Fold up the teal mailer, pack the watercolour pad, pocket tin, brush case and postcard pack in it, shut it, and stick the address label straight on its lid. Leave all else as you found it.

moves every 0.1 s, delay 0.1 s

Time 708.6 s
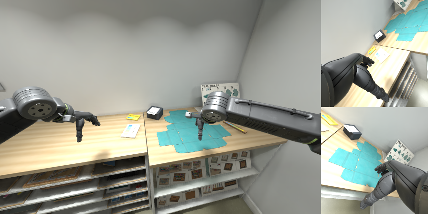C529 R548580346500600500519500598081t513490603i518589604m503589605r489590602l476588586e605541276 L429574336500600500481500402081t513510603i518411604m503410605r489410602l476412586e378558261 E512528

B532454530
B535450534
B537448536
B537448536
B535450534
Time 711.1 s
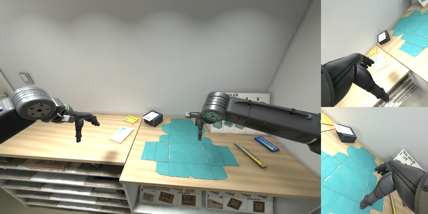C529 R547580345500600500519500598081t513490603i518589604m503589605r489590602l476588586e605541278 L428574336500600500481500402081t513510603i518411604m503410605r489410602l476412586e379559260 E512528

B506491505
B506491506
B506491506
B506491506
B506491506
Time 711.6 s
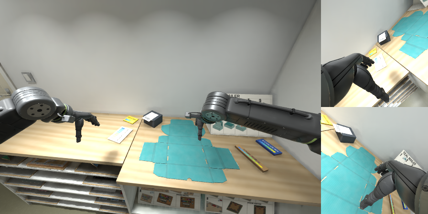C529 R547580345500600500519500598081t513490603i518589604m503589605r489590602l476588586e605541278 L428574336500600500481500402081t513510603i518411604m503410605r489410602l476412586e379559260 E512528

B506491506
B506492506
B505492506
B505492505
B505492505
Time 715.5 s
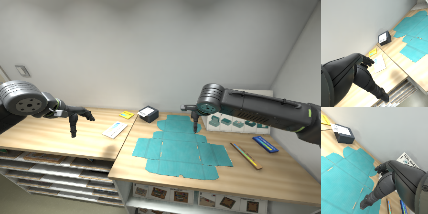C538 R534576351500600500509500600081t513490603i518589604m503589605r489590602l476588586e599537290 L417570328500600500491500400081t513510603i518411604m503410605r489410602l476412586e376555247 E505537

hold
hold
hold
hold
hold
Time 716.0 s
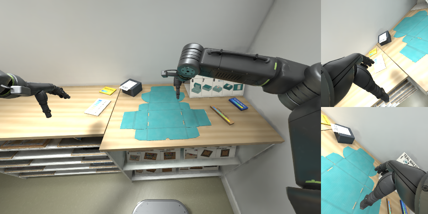C545 R523574354500600500499500600081t513490603i518589604m503589605r489590602l476588586e593534300 L408567321500600500501500400081t513510603i518411604m503410605r489410602l476412586e375552237 E500545

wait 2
E496501
E479501
E452500
E420500
E389500
E365500
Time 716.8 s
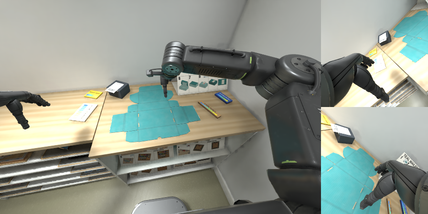C545 R486574355500600500471500596081t513490603i518589604m503589605r489590602l476588586e569534323 L386567290500600500529500404081t513510603i518411604m503410605r489410602l476412586e378552200 E483545

E350500
E345500
E349500
E363500
E385500
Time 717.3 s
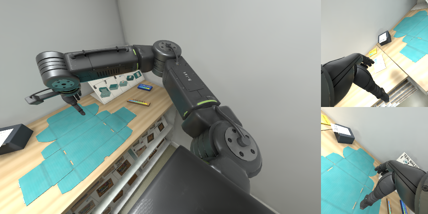C545 R402574303500600500411500545081t513490603i518589604m503589605r489590602l476588586e482534341 L379567186500600500589500455081t513510603i518411604m503410605r489410602l476412586e439552118 E437545

E416500
E450500
hold
hold
hold
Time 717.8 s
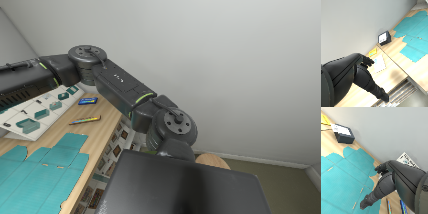C545 R385574270500600500402500517081t513490603i518589604m503589605r489590602l476588586e451534330 L397567152500600500598500483081t513510603i518411604m503410605r489410602l476412586e474552104 E420545

hold
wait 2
E502500
E515501
E540502
E571503
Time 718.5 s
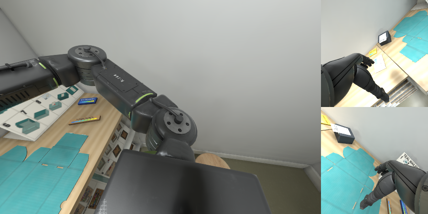C546 R389574281500600500403500526081t513490603i518589604m503589605r489590602l476588586e460534334 L390567162500600500597500474081t513510603i518411604m503410605r489410602l476412586e463552107 E425545

E602504
E628505
E646505
E653506
E650506
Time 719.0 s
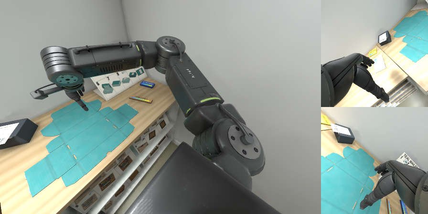C547 R451573344500600500444500583081t513490603i518589604m503589605r489590602l476588586e539534338 L374567254500600500556500417081t513510603i518411604m503410605r489410602l476412586e392552165 E466547

E637505
E615504
E584503
E550502
hold
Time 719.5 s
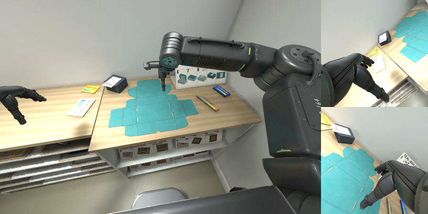C548 R512573356500600500491500600081t513490603i518589604m503589605r489590602l476588586e587533308 L401566314500600500509500400081t513510603i518411604m503410605r489410602l476412586e375551227 E495548

hold
hold
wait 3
R501499499
R501495499e499496500 L501494499e500494501
R501486499e499488500 L501486499e500487501
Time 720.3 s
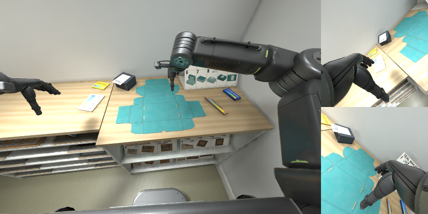C548 R516572356500600500494500600081t513490603i518589604m503589605r489590602l476588586e589533305 L404566317500600500506500400081t513510603i518411604m503410605r489410602l476412586e375551231 E497548

R501477499e499480500 L501476499e500479502
R501471499e499476500 L501471499e500474502
R501472498e499475500 L501471498e500473502
R501474499e500476501 L501474499e500475501
R501473499e500475501 L502473499e500473501
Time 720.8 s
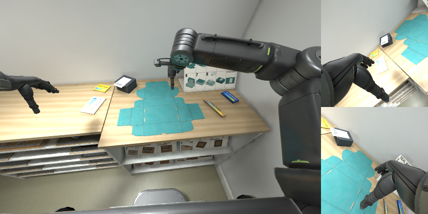C548 R516571356500600500494500600081t513490603i518589604m503589605r489590602l476588586e589532305 L404564317500600500506500400081t513510603i518411604m503410605r489410602l476412586e375550231 E497548

R502474499e500474501 L502473499e500472500
R502479499e500476501 L502479499e500474499
L501487498
hold
R501498499
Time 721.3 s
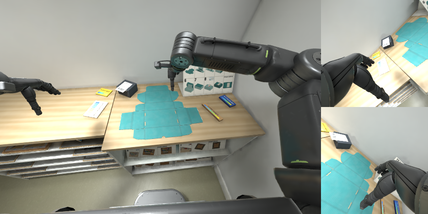C548 R516573356500600500494500600081t513490603i518589604m503589605r489590602l476588586e589534306 L404566317500600500506500400081t513510603i518411604m503410605r489410602l476412586e375552231 E497548

hold
hold
hold
R500504499500497500500
R498510500500493500500e501500500
R496518502500488500500e502501499
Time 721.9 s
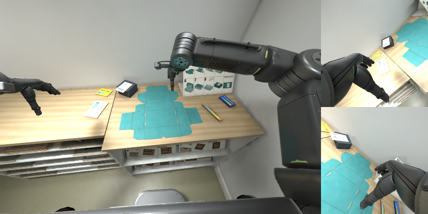C548 R516574356500600500492500600081t513490603i518589604m503589605r489590602l476588586e589534305 L404566317500600500506500400081t513510603i518411604m503410605r489410602l476412586e375552231 E497548

R496524504500484500500
R496529504500482501500
R496531504500480501500
R495532504501480501500
R495532504501480500500
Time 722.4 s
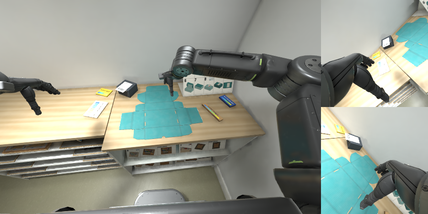C548 R513586358500600500465500594081t513490603i518589604m503590605r489590602l476588586e591539305 L404566317500600500506500400081t513510603i518411604m503410605r489410602l476412586e375551231 E497548

R495532504501480500500
R494532504500480500500
R494532505500480501500
R494531505500480501500
R495531505500480501500
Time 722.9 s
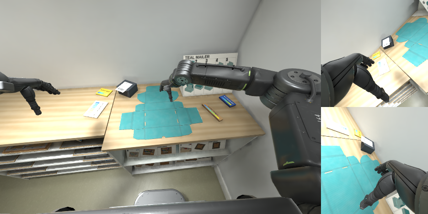C548 R510599361500600499440501580081t513490603i518589604m503590605r489590602l476588586e591547307 L404566317500600500506500400081t513510603i518411604m503410605r489410602l476412586e375551231 E497548

R495531505501480501500
R495531506501480501500
R494532506501480500500
R494531506501480500500
R494531506500480500500
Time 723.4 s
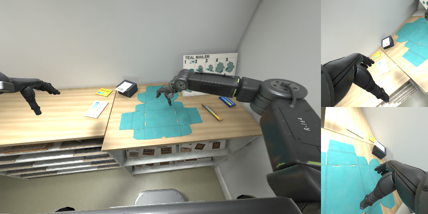C548 R507612363500600500420500560081t513490603i518589604m503590605r489590602l476588586e588555308 L404566317500600500506500400081t513510603i518411604m503410605r489410602l476412586e375551231 E497548

R494531505500480501500
R494531505500480501500
R494531505501479501500e480523504
R495531504501480500500
R495532503501482500500
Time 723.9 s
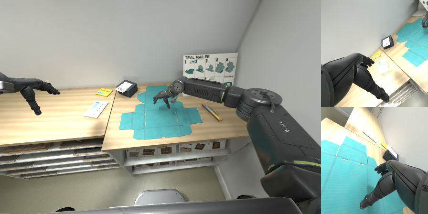C548 R505625366500600499406500535081t513490603i518589604m503590605r489590602l476588586e581564309 L404566317500600500506500400081t513510603i518411604m503410605r489410602l476412586e375551231 E497548

R496533502501485500500
R498534501
R500534500501495500500
R500530499
R501523498
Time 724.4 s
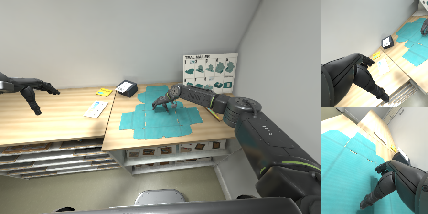C549 R504638366500600500403500524081t513490603i518589604m503590605r489590602l476588586e574574309 L404566317500600500506500400081t513510603i518411604m503410605r489410602l476412586e375551231 E497548

R501514498
hold
hold
hold
hold
hold
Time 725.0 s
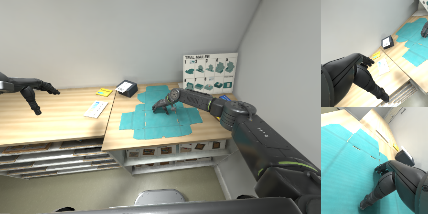C548 R504641366500600500403500524081t513490603i518589604m503589605r489590602l476588586e573576309 L404566317500600500506500400081t513510603i518411604m503410605r489410602l476412586e375551231 E497548

hold
hold
R502498498
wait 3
R501502499
R501505499
hold
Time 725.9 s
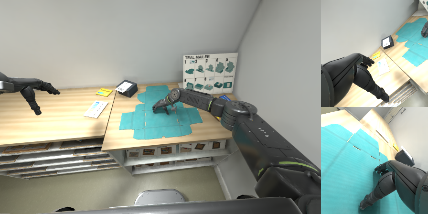C548 R504641366500600500403500524081t513490603i518589604m503590605r489590602l476588586e573576308 L404566317500600500506500400081t513510603i518411604m503410605r489410602l476412586e375551231 E497548

hold
hold
R501502499
hold
R501502500
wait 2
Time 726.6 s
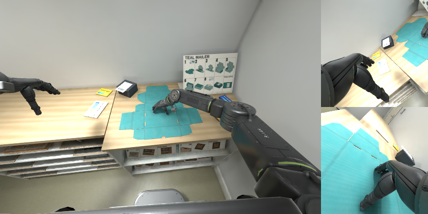C548 R504642366500600501403499524081t513490603i518589604m504589605r489590602l476588586e573577309 L404566317500600500506500400081t513510603i518411604m503410605r489410602l476412586e375551231 E497548

hold
R502501496
R502501492
R503501487m500501501
R503501483
R503501480e512495498
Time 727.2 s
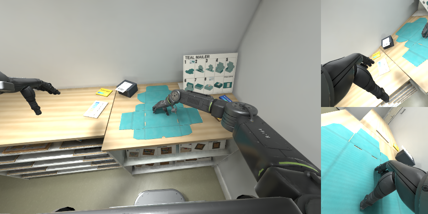C549 R504642364500600501403499525081t513490603i518589604m502592605r489590602l476588586e576576308 L404566317500600500506500400081t513510603i518411604m503410605r489410602l476412586e375551231 E497548

R503501479m502497501
R503501479m502495501
R503501479
R503501482m502495501
R503501485m502495501
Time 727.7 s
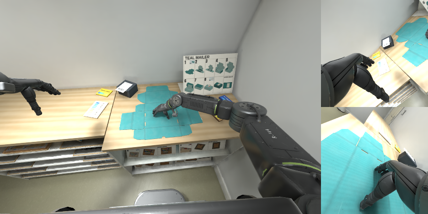C548 R505643357500600501403499525081t513490603i518589604m503592605r489590602l476588586e582575306 L404566317500600500506500400081t513510603i518411604m503410605r489410602l476412586e375552231 E497548

R502501490m502495501
Rm501495501
Rm501495501
Rm501495501
hold
Rm501495501
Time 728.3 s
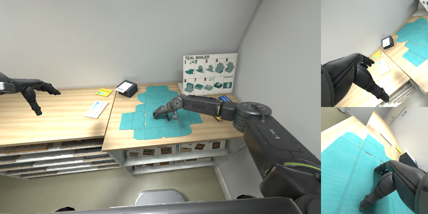C548 R505643354500600501403499525081t513490603i518589604m503590605r489590602l476588586e583575306 L404566317500600500506500400081t513510603i518411604m503410605r489410602l476412586e375552231 E497548

R502498499
R504493500
R508489506499498498500
R515489514499494497500m500501500
R521492521499490495500m499503499
R526495526499488494500m499504499
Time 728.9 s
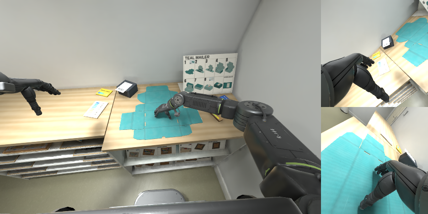C548 R509640358503600500402503520081t513489603i518589604m504587606r489590602l476588586e582574307 L404566317500600500506500400081t513510603i518411604m503410605r489410602l476412586e375552231 E497548

R528496528499487493500
R530496529499487493500
R528496527499487494500
R523497522500489495500
R516498515500492496500
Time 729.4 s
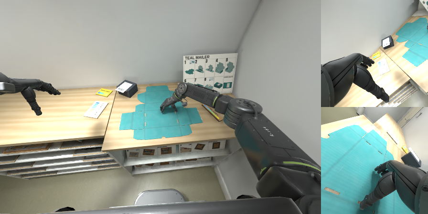C549 R521639370512599499401512500081t513489603i518589604m503590605r489590602l476588586e573573309 L404566317500600500506500400081t513510603i518411604m503410605r489410602l476412586e375552231 E497548

hold
hold
hold
hold
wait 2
Rt515507502i501506498m500503500
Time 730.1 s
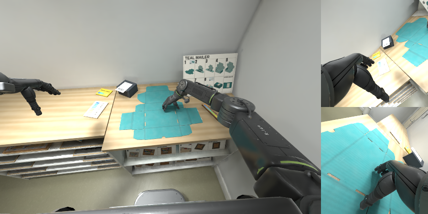C549 R522639371514599500401514498081t513489603i518589604m503590605r489590602l476588586e570573310 L404566317500600500506500400081t513510603i518411604m503410605r489410602l476412586e375552231 E497548

Rt540533498i502517491m500512498r499506498l499501499
Rt550558483i503524485m500523493r498518492l497505497
Rt534576466i504526479m500532485r497522488l493510492
Rt500572460m500523487r497523484l492513488
Rt483548471l493513487
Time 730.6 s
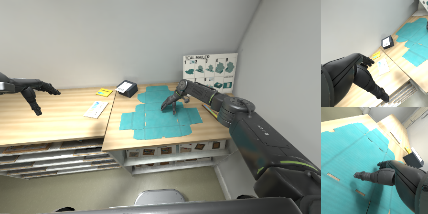C549 R522639371514599500401514498042t567564575i522616587m503622593r487612591l471595581e570573310 L404566317500600500506500400081t513510603i518411604m503410605r489410602l476412586e375552231 E497548

Rt484521488m500507493r498509492l496508491
Rt490506499r499505495
Rt495502500m500504496
R503501496500501501500
R504503492500503502500
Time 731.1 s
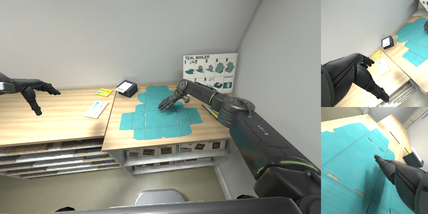C549 R522639371514599500401514498024t547587563i522618585m503629586r485622582l467603572e571573310 L404566317500600500506500400081t513510603i518411604m503410605r489410602l476412586e375552231 E497548

R506506487500505504500
R507509482500506505500e529504491 L502499499
R507511481501506505500
R506511484501505504500
R504510489500503503500
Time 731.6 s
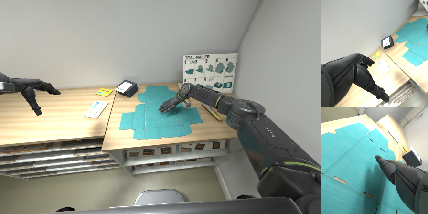C548 R524641366509600500401509505024t546587563i522618585m503629586r485622582l467603572e581574307 L404566317500600500506500400081t513510603i518411604m503410605r489410602l476412586e375551231 E497548

R502508494
R501505497
hold
hold
hold
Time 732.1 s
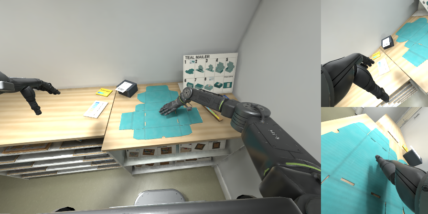C549 R524644364507600499400507507024t546587563i522618585m503629586r485622582l467603572e582576306 L404566317500600500506500400081t513510603i518411604m503410605r489410602l476412586e375551231 E497548

R501501498
R501502498
R501502498
hold
hold
hold
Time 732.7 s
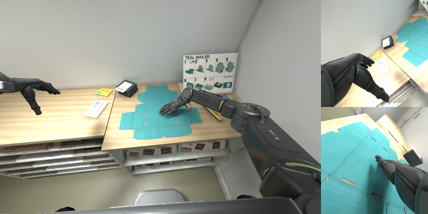C548 R525645364507600499400507507024t546587563i522618585m503629586r485622582l467603572e582576306 L404566317500600500506500400081t513510603i518411604m503410605r489410602l476412586e375551231 E497548

R501500499
R501501499
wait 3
R501500499
hold
R501500499
hold
hold
R501501499
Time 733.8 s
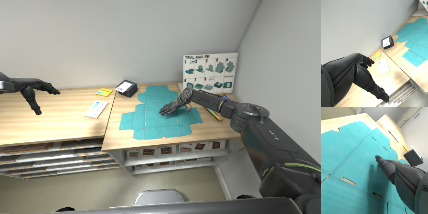C548 R525645364507600499400507507024t546587563i522618585m503629586r485622582l467603572e582576306 L404566317500600500506500400081t513510603i518411604m503410605r489410602l476412586e375551231 E497548

hold
R501501498
hold
hold
R501500499m501500500
hold
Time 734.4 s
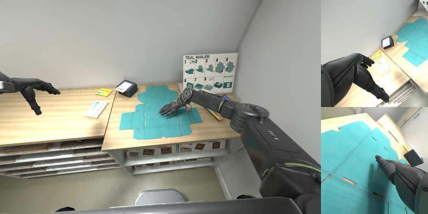C548 R525646364507600499400507507024t546587563i522618585m503630585r485622582l467603572e582577306 L404566317500600500506500400081t513510603i518411604m503410605r489410602l476412586e375551231 E497548

Rm501499501
R501500497
R501500494
R501500489m501499501
R502499484
R503500481
R503500479
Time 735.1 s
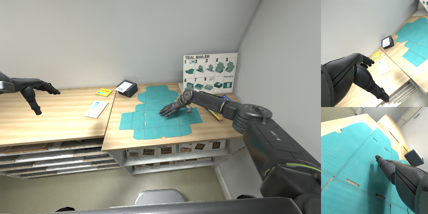C548 R525646360507600500400507507024t546587563i522618585m504629585r485622582l467603572e586576304 L404566317500600500506500400081t513510603i518411604m503410605r489410602l476412586e375551231 E497548

R503500480
R503500483m501498502
R502500487
hold
Rm501498503
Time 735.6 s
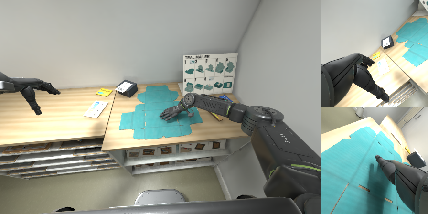C548 R525646354507600500400507507024t546587563i522618585m503629585r485622582l467603572e591576302 L404566317500600500506500400081t513510603i518411604m503410605r489410602l476412586e375551231 E497548

hold
hold
R501501499m502498502
R501503499
R501505499
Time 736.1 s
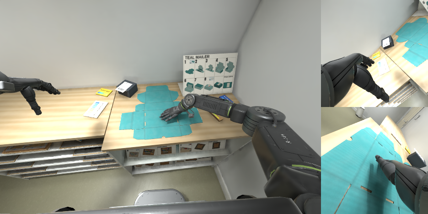C548 R526646354506600499400506507024t546587563i522618584m503629585r485622582l467603572e591576302 L404566317500600500506500400081t513510603i518411604m503410605r489410602l476412586e375551231 E497548

R501505499
R501505499500500499500i500502497m502497504
Ri500502497
Ri500502497m502496505
Ri500502496m502495506
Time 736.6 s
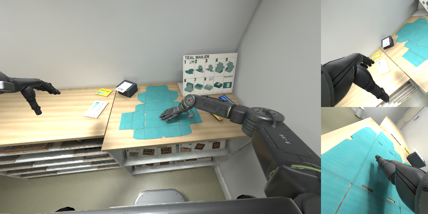C548 R526647354505600500400505507026t546587563i522620583m504631583r485622582l467603572e591577302 L404566317500600500506500400081t513510603i518411604m503410605r489410602l476412586e374551231 E497548

hold
Ri500502496m502494506
R500502497i500502496
R501502495i500502496m501494506
R501502492i501502495
R501502489i501502495
R501502487i501502496
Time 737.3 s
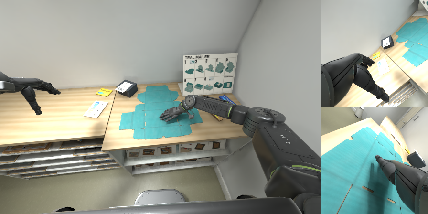C548 R526647353505600500400505508026t546587563i522621582m501631583r485622582l467603572e592577301 L404566317500600500506500400081t513510603i518411604m503410605r489410602l476412586e375551231 E497548

R501502486i500501499m505494507e504495499
R502502487i500500499
R502502489
R502502492i500499500m505493508
hold
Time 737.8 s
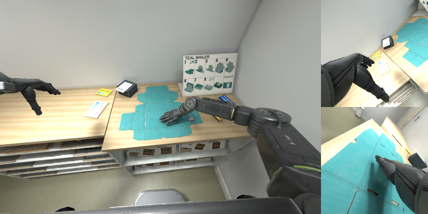C548 R526648349505600500400505508026t546587563i523620581m502631583r485622581l467603572e595576300 L404566317500600500506500400081t513510603i518411604m503410605r489410602l476412586e375551231 E497548

Rm506492509
Rm505491510
hold
Rm505490510
Rm505490510
Rm505490510 L500501499
Rm505490511 L497505500500498500500
Rm505489511 L493511501500496501500
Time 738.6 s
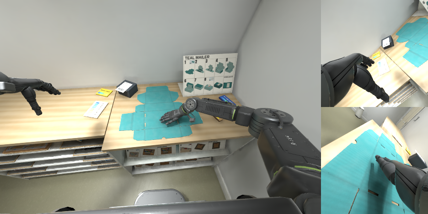C548 R526647349505600500400505508025t546587563i522620581m504630584r485622581l467603572e595576300 L403567317500600500506500400081t513510603i518411604m503410605r489410602l476412586e375552231 E497548

L489518501501494501500
Re497500502 L486526502501492501500e501517495
L484535502501490501500
Rm505489511 L486542504502490501500e503529495
L490550505502490501500e505534497
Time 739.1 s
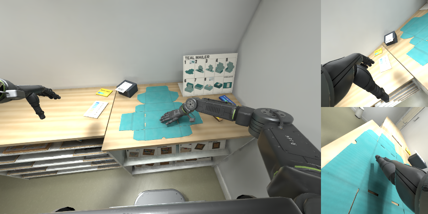C548 R526647349505600500400505508025t546587563i522620581m504630585r485622581l467603572e595576300 L398576318499600501516501401081t513510603i518411604m503410605r489410602l476412586e375558228 E497548

Rm505488511 L498555507503491501500e507539500
Rm505489511 L507559510503493501500e509542504
L520561514504496500500e511544508
Rm504488511 L534560517506500500500e514546514
Rm504488511 L549557520508503500500
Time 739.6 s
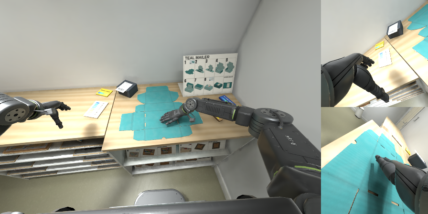C548 R526647349505600500400505508025t546587563i522620581m504630585r485622581l467603572e595576300 L400602323499600505526505404081t513510603i518411604m503410605r489410602l476412586e379575230 E497548

L563551522509507500500
L577542524511511500500e523544530
L588533523513514500500e525540535
Rm504488511 L596522520514517500500e526533538
L599513516515519499500e526528539
